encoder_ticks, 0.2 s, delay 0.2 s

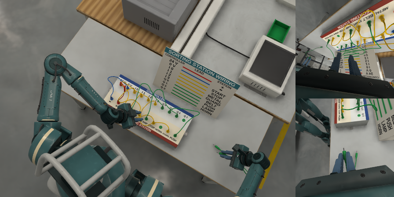R joints 57 75 -68 70 118 -87 72, 412 -456 167, -7 55 -83, 99 14 0, 10. L joints 103 28 -115 135 44 -55 80, 362 -5 235, 43 -44 -79, 71 71 0, 25. Torso joints 478. Base. Camera 127 -173 1511, 25 13 -96, 49 -87 1
2693,2896,1278,2847,3393,1057,2865,10,3224,2370,737,3588,2552,1422,2963,25,478,0,0,2048

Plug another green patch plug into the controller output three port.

2841,2885,1231,2871,3292,924,2786,0,3229,2371,739,3589,2558,1422,2961,25,476,0,0,2048
